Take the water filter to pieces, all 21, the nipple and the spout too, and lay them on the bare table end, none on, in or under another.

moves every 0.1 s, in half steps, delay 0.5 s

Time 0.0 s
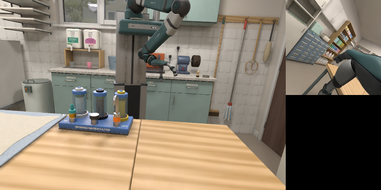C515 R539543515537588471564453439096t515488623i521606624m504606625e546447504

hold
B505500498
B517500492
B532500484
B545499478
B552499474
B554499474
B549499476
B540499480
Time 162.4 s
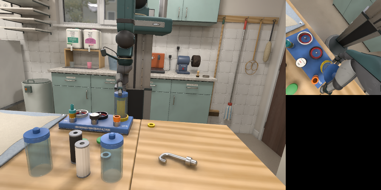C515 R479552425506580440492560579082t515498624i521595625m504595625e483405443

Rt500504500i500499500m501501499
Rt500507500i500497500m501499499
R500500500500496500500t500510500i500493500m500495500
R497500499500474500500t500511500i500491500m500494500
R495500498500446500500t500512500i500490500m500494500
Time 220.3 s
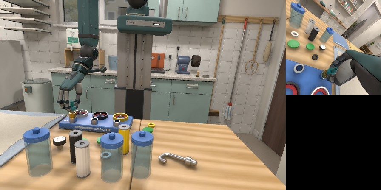C515 R434560412500600500454500411018t515529624i520564626m504562625e448419449

R599486468502476499500
R605496467502476499500
R605502467500476500500
R605508467500476500500
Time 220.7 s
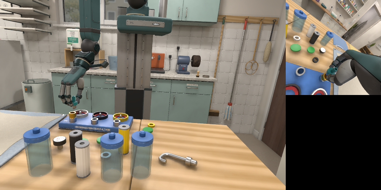C515 R439554411500600500458500409018t515530624i521564625m504562625e454413448

R607512467499476498500
R608514469499476498500
R606518469500476500500
R606522469500476500500
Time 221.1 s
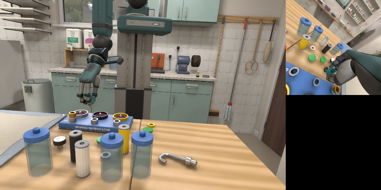C515 R460551404500600501475501403018t514530624i522563625m504562625e468411443

R604528470499478498500
R600532471499480498500
R593542474499482498500
R581552477499484498500t505525491
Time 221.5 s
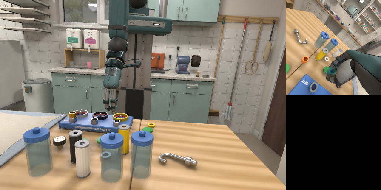C515 R482554397500600501494501400018t514530624i522563625m504562625e483415440

R552560485
R521560494497496499500
R506548500
R503532501
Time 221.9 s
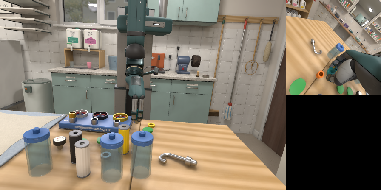C515 R504561390500600501510501401018t514530624i522563625m504562625e497424439

R501516502500500500500
hold
hold
Rt502513496i499491497m500497499
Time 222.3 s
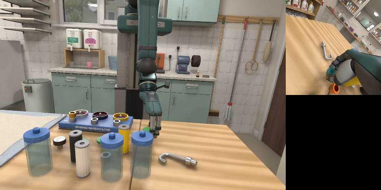C515 R513574387500600500516500401018t515529624i522564625m504562625e501437439

R499502498t499500500i500499500m500499500
Rt500498500i500502500m500502500
R500500500t500496500i500504500m500504500
R500498500t500491500i500510500m500512500
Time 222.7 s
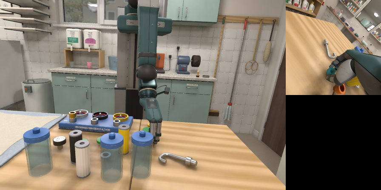C515 R513576388500600500516500401018t515529624i522564625m504562624e501439439

R500490500t500490500i500511500m500512500
R500474500t500494500i500507500
R500458500i500502500
R498446501
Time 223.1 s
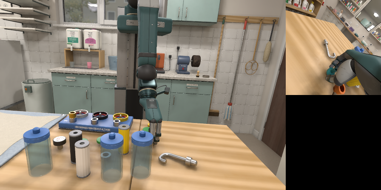C515 R513577387500600500516500401022t515527624i522566626m504563625e501439439

R492440503
R469442509500506500500
R440448518500512500500
R417460524502518499500
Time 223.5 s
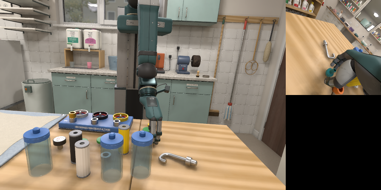C515 R513573387500600500516500401042t515518624i522576626m504575625e501434439

R402474530502520499500
R396484530500522500500
R394488531500522500500
R392492531500524500500
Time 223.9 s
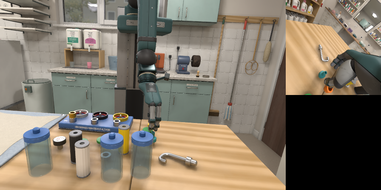C515 R509560389500600500513500401043t515518624i522576626m504576625e497421440

R393496533500524500500
R392500531503524501500
R390502532503524501500
R390504532500526500500
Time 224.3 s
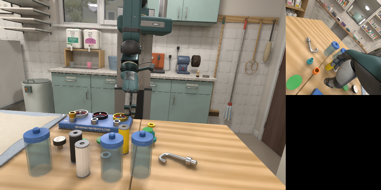C515 R488554395500600500497500400043t515518624i522576626m504576625e483415440

R391508534498526501500
R395512533501524502500
R403516532501522502500
R424520524500518500500
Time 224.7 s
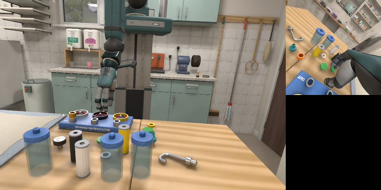C515 R465554402500600500479500402043t515518624i522576626m504576625e468414443

R448522515500512500500
R474514510
R491504503
hold
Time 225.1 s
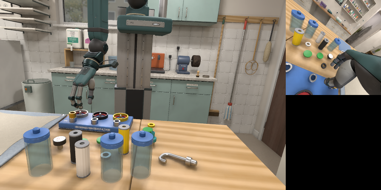C515 R443556409500600500461500408043t515518624i522576626m504576625e453416447

hold
hold
R501520502
R501538502
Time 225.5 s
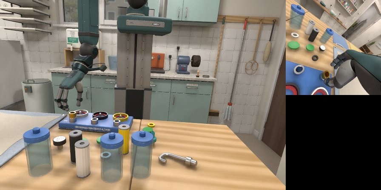C515 R434559412500600500454500411043t515518624i522576626m504576625e448419449

R500540500
R500532500
R501518502
hold
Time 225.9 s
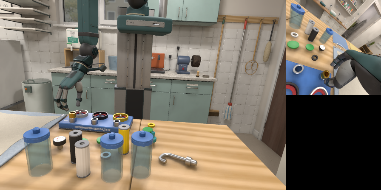C515 R434561412500600500454500411043t515518624i522576626m504576625e448421448

hold
R500500500
Rt500507500i500493500m500495501
Rt500513500i500487500m500489501
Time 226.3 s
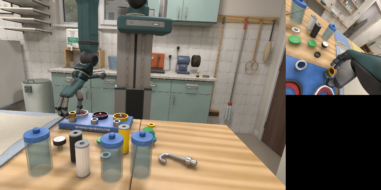C515 R434568412500600500454500411043t515518624i522576626m504576625e448428448

Rt500512500i500487500m500488500
Rt500511500i500493500m500488500
Rt500499500i499499499m500494500
Rt500500499i499495499m501500500
Rt501510497i499489497m501498498
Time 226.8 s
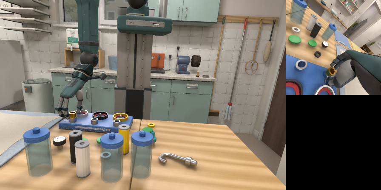C515 R434568412500600500454500411031t515524624i522569626m504571626e448428448

Rt502519494i499484495m501495497
Rt502520494i499484495
Rt502521493i499483494m500494497
Rt502522493i499482494
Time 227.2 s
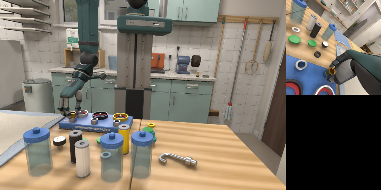C515 R434568412500600500454500411021t515528625i521566626m504562626e448428448

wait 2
R500492500
R500484500
R500480500t502523491i500479492m500494497
R501474502t502524491
R501480502t502520493i499482494m500495499
R504480499500498500500i497483494
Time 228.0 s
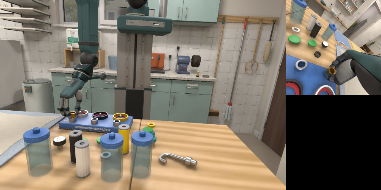C515 R434568412500600500454500411017t515531624i521565626m504561625e448427448

R523472500500494500500t505520493m501495498
R548464502500490500500
R575468502500484500500
R597480503500480500500t505522492i499482494
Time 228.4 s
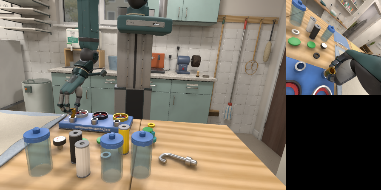C515 R434563412500600500454500411016t513531624i523563626m504561624e448423448

R606490504500476500500t505525491i499480493m500494498
R610496502500474500500
R610500502502474499500
R610504502501474497500
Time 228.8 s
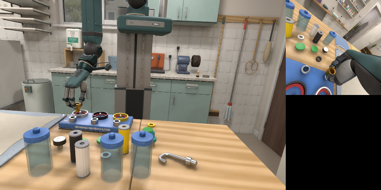C515 R443557413500600500461500408017t514530624i521564626m504561624e454416447

R611508501499474498500
R610512504499474498500
R610514504500472500500
R610516502500472500500
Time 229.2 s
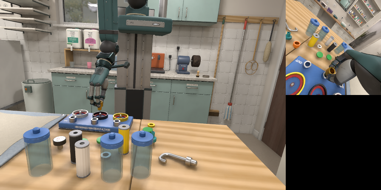C515 R466555414499600500479500402016t514531624i522564626m504560624e469414442

R610522504499474498500
R608526503499474498500
R606532504500474500500
R599540504500476500500
